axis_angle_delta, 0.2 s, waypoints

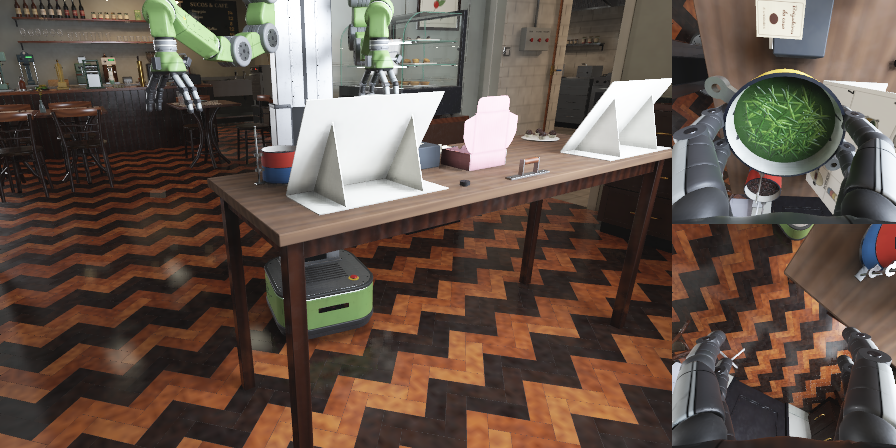R 409 -535 1053, 0 0 -100, 67 74 0, 126, tips 18 -74 147, 18 74 147, -18 74 147, -18 -74 147. L 464 86 1049, 0 1 -100, 98 20 0, 111, tips 19 64 147, 18 -63 147, -18 -63 147, -18 64 147. Base. Camera 1781 -541 1160, -88 32 -34, 34 94 -2

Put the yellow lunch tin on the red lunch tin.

right position: 0.0 0.0 0.0; index: 0.0 0.0 0.0; middle: 0.0 0.0 0.0; ring: 0.0 0.0 0.0
left position: 0.2 -6.9 1.0; rotation: -0.05 -0.01 -1.00 11.5; gripper: 9.6; thumb: -0.2 -3.2 0.2; index: 0.3 5.2 -0.3; middle: 0.3 5.2 -0.4; ring: 0.3 -4.7 -0.1
base: 0.0 0.0 0.0
